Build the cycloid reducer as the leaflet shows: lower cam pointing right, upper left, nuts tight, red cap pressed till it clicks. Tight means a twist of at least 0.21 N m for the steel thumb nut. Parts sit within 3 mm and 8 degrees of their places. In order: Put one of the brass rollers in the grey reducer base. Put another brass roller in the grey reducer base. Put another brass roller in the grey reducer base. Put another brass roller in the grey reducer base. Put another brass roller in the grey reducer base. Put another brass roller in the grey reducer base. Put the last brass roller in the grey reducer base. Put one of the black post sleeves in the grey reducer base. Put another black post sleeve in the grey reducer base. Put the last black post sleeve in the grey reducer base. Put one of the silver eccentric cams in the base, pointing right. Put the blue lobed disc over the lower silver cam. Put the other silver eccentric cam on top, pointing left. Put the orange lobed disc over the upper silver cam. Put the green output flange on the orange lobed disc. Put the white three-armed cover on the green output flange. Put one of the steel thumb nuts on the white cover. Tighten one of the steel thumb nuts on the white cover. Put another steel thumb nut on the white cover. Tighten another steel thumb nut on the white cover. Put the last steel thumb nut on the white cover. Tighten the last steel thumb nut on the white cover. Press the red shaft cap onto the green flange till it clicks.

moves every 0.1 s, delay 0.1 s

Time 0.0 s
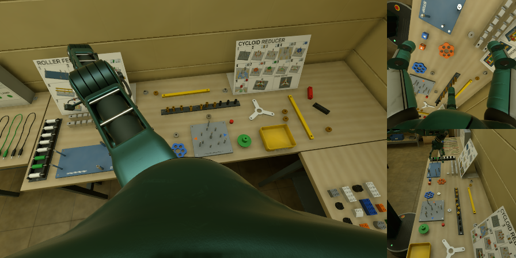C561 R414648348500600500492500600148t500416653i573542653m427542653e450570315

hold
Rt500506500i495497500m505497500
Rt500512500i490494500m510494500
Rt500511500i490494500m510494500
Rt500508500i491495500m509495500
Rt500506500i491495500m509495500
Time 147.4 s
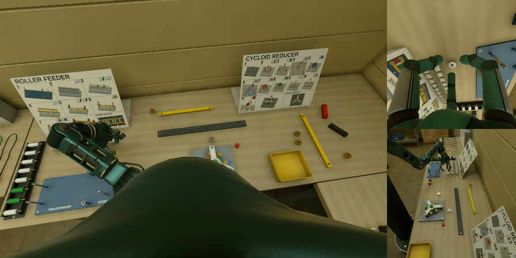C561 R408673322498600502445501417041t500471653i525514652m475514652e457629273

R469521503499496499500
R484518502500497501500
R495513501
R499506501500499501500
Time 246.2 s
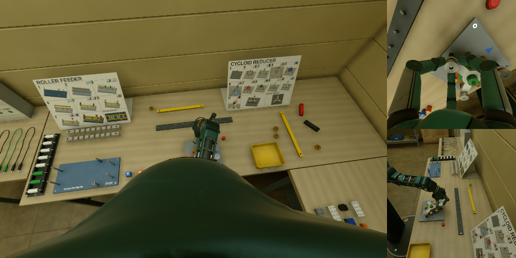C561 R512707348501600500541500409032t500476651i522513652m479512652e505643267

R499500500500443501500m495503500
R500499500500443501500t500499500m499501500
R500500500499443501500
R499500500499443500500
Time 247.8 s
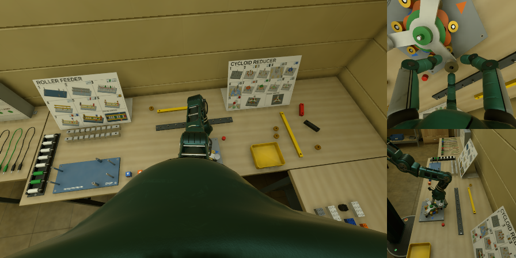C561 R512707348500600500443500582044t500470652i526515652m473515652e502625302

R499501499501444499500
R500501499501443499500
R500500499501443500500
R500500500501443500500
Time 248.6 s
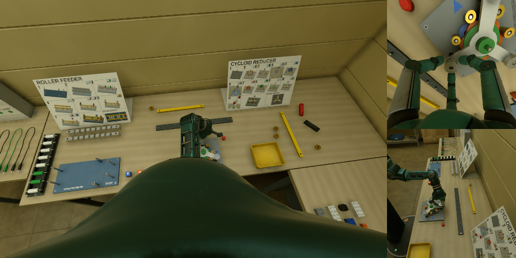C561 R512707348500600499423499437032t500476652i520512653m478513652e500641273

R500500500501453500500t500510496i486492493m513492494
R500500500501471500500t500520489i475485483m524486484
R500500501501489501500t500528483i466481474m533481475
R500499501501498501500
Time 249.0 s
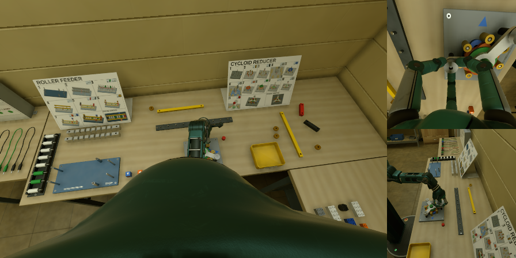C561 R512707348501600500467500406022t500480651i516509651m483510651e502644266

Rt500524486i471483478m528484480
R500499501500504500500t500527484i468482475m531482477
R500499501500520500500
R500499501500538501500
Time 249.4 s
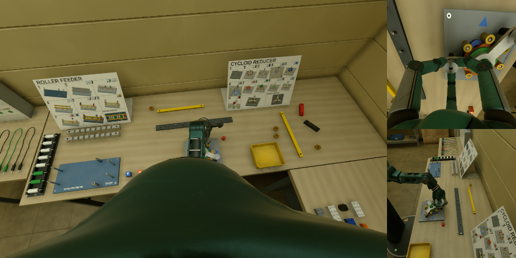C561 R512707348500600500463500407022t500480651i516509651m483510650e502644266

R500499501500550500500t500524487i471483479m528484481
R500499501500556500500t500526485i469482476m530482478
R500499501500558500500t500527484i469481475m531482477
R500499501499558500500
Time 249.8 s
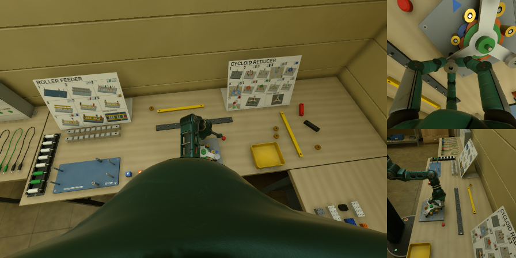C561 R512707348499600501410500456022t500480651i516509651m483510650e500642273

R501499501499557500500
R501499501499558500500
R501499501499558500500
R501499500499558500500
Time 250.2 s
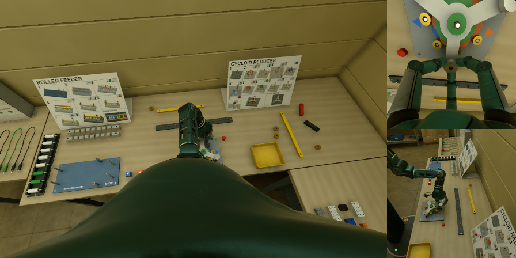C561 R512707348500600501407500537021t500480651i516509651m484509650e499635288

R501499500499558501500
R501499500499558501500
R501498500499557501500
R501498499499557501500
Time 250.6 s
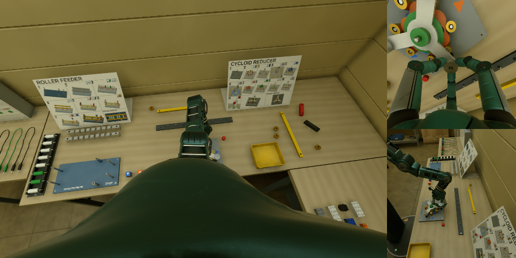C561 R512707348501600501465500594021t500480651i516509651m484509650e502624303

R501498499500558501500
R501498499500558501500
R500498499500558502500
R500498499500558502500
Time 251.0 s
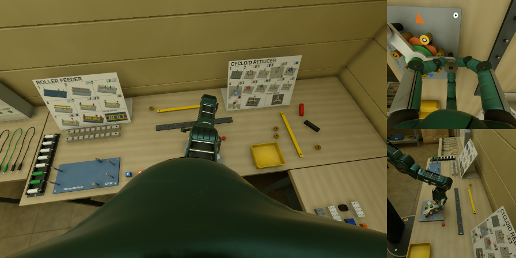C561 R512707348501600500546499589021t500480651i516509651m484509650e509622305

R500498499500558501500
R500498499500557501500i469481475m530482477
R500498499501557501500i469481475m530482477
R500498499501558501500i469481475m530482477
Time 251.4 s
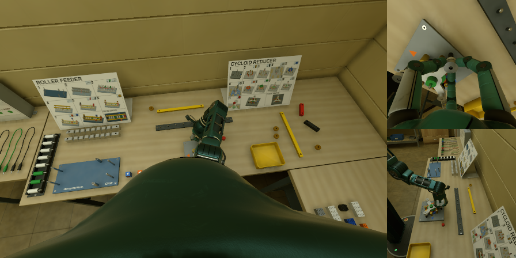C561 R512708348501600499597499526021t500480651i515509651m484509650e513630293

R499498499501558501500i469481475m530482477
R499498500501558501500i469480475m530482477
R499498500501558500500i469480475m530481477
R499498500501557500500t500525486i472482479m528483480
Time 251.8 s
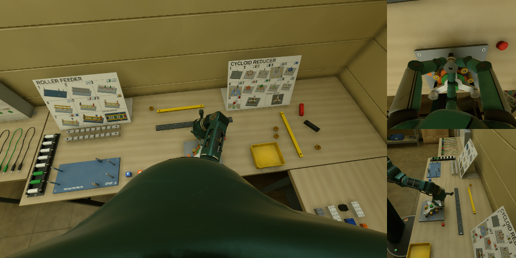C561 R512708348500600499583499445021t500480651i515509651m484510650e510639278

R499498500501555500500t500512495i486491492m513492493
R499498500501552500500t500499500i499500500m501500500
R499498501501532500500t500499500i501500500m499500500
R499499501501494500500t500499499i501501499m499500499
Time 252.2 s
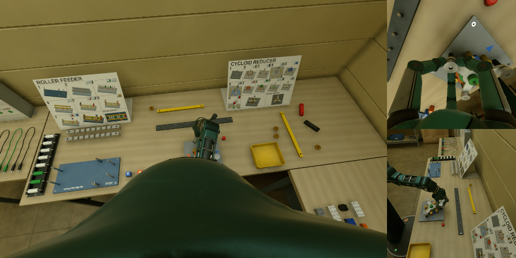C561 R512707348500600499523499403025t500478652i517510652m482510652e505643267

R500500500500463500500t500498499i501500499m499500499
R500500500500448500500t500496500i502501499m498501499
R500500501500443500500t500493501i507504500m494503501
R500500500500443500500i507504501m494503501
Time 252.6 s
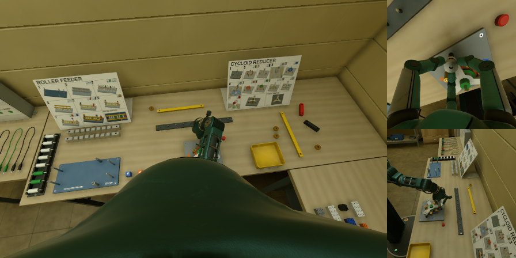C561 R512707348500600500569500427031t500475651i519511651m480512651e507642271

R500500500500443500500m495503501
R500500500499443500500m497502501
R500500500499442501500
R500500500499442500500
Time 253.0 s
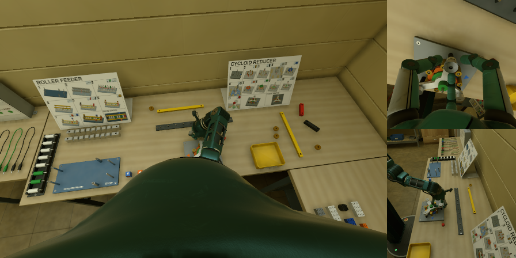C561 R512707348501600501600499502043t500470652i525515652m474515652e511636284

R500500500499443500500
R499500500499443500500
R499499499499443500500
R499499499499443499500
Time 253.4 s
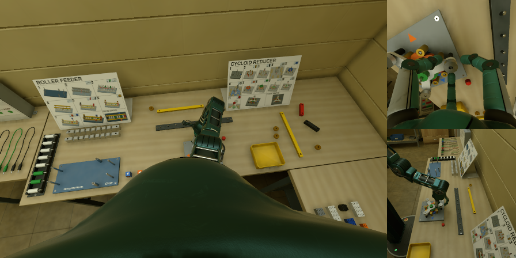C561 R512707348500600501565500576043t500470652i526515652m474515652e512626300

R499499500500443499500
R500500500500443499500
R500500500500443499500
R499500500500443499500
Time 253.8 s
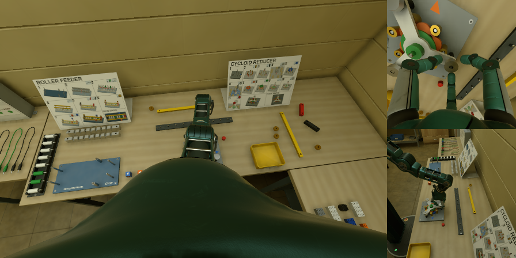C561 R512707348500600500488500599043t500470652i526515652m474515652e506621306

R499500500500443499500
R499501499500443499500
R500501499500443500500
R500500499501443500500
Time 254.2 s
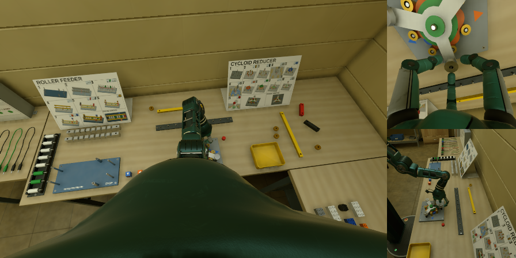C561 R512707348500600500418500557043t500470652i526515652m474515652e500629297

R500500499501443500500
R500500499501443499500
R500500500501442499500t500502500i498499500m502499500
R499500500501443500500t500508500i493496500m507496500
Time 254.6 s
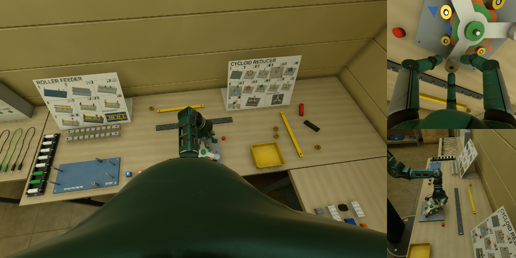C561 R512707348500600499403500478043t500470652i526515652m474515652e498638281

R500501500501444500500t500511500i491495500m510494500
R500501500501446501500t500501500i499499500m502499500
R500500500501450501500t500507497i489494495m511494495
R501499500502467500500t500518491i477487486m523487485
